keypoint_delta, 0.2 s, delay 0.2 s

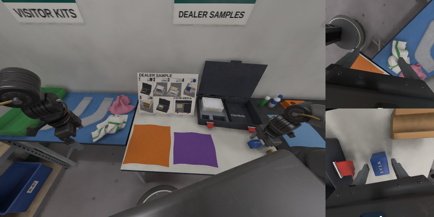R 559 628 285, 0 100 0, 4 0 -100, 64. L -381 463 243, 0 100 0, -45 0 89, 110. Base. Head -17 48. Camera 665, 0 75 67, 100 0 0

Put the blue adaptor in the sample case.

R500500500502501454498500545 L500500500 B500500500 E501500
